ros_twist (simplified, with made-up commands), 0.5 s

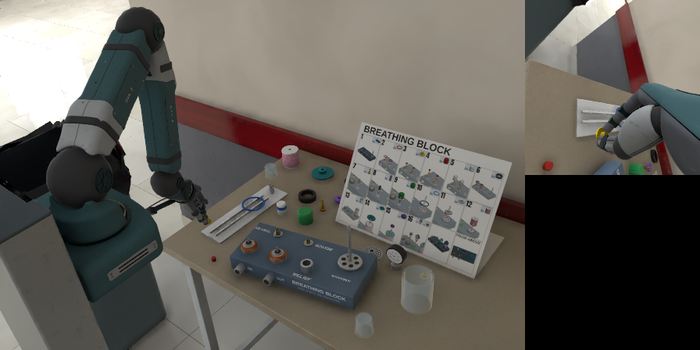R 412 140 119, 21 -22 -95, 72 70 0, 2, tips 16 33 124, 17 55 126, 7 44 68. Base. Camera -282 -839 996, 58 61 -54, 66 -74 -12

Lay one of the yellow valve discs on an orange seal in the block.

twist: {linear: {x: 0.023, y: -0.112, z: 0.008}, angular: {x: 0.00, y: 0.00, z: -0.31}}
gripper: {position: 0.001}
thumb: {thumb_x: 0.000, thumb_y: 0.000, thumb_z: 0.000}
index: {index_x: 0.000, index_y: 0.000, index_z: 0.000}
middle: {middle_x: 0.000, middle_y: 0.000, middle_z: 0.000}
cmd_vel: {linear: {x: 0.000, y: 0.000}, angular: {z: 0.000}}
